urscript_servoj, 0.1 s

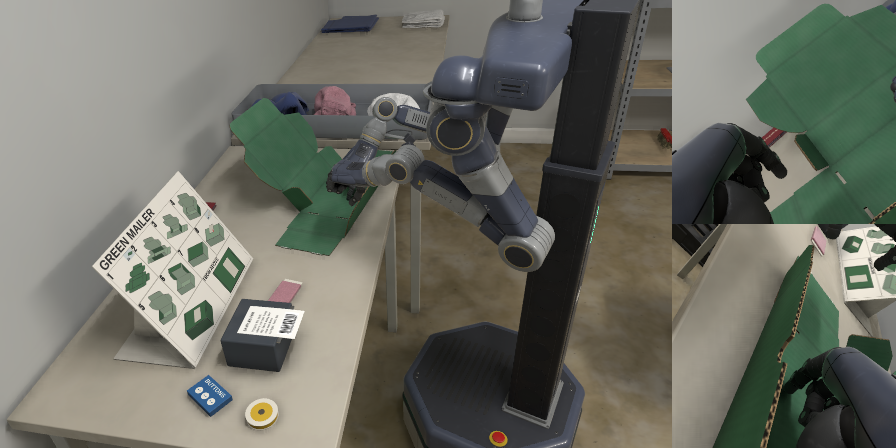R joints 25 23 -46 93 47 -81 -71, 454 -34 17, 27 2 -96, -3 100 1, 49, tips 12 4 124, 15 91 126, 6 43 74, -10 41 66, -22 39 60. L joints 16 -27 -22 137 -7 -49 1, 390 147 117, 43 -8 -90, -90 -1 -43, 34, tips 15 -13 125, 15 -80 125, 6 -43 74, -10 -40 66, -21 -39 60. Torso joints 545. Base. Camera -253 1124 812, 47 -69 -56, -85 -52 -8
servoj([0.4450, 0.4024, -0.8036, 1.6216, 0.8175, -1.4116, -1.2343]) # right
rq_move(126) # right
set_thumb([0.012, 0.004, 0.124]) # right
set_index([0.015, 0.091, 0.126]) # right
set_middle([0.006, 0.043, 0.074]) # right
set_ring([-0.010, 0.041, 0.066]) # right
set_little([-0.022, 0.039, 0.060]) # right
servoj([0.2723, -0.4756, -0.3869, 2.3879, -0.1202, -0.8511, 0.0142]) # left
rq_move(165) # left
set_thumb([0.015, -0.013, 0.125]) # left
set_index([0.015, -0.080, 0.125]) # left
set_middle([0.006, -0.043, 0.074]) # left
set_ring([-0.010, -0.040, 0.066]) # left
set_little([-0.021, -0.039, 0.060]) # left
set_torso([0.545])
set_base([0.000, 0.000, 0.0000])

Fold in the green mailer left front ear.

servoj([0.4375, 0.3961, -0.8085, 1.5709, 0.8048, -1.3836, -1.2454]) # right
rq_move(165) # right
set_thumb([0.020, 0.017, 0.124]) # right
set_index([0.016, 0.081, 0.127]) # right
set_middle([0.006, 0.044, 0.074]) # right
set_ring([-0.010, 0.040, 0.065]) # right
servoj([0.2513, -0.5057, -0.3687, 2.3920, -0.1276, -0.8090, 0.0192]) # left
rq_move(164) # left
set_torso([0.543])
set_base([0.000, 0.000, 0.0001])
